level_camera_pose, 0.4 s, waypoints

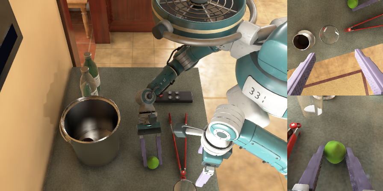R 34 923 475, 11 59 -80, -99 0 -14, 40. L 152 698 348, -6 99 8, 18 -7 98, 80. Camera 946, 0 76 65, 100 0 0
R508731369511559420401500486040 L538675337494599508518493598080

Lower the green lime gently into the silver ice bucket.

R502692373497564423401507509035
